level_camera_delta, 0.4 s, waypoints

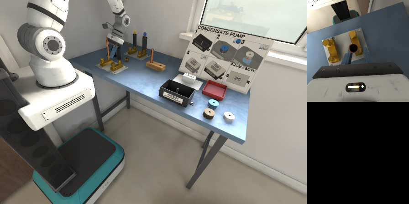R -249 367 869, -36 87 -35, -71 -1 71, 36. Camera 1222, 6 64 76, 100 -9 0

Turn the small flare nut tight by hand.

R499500501500446500500
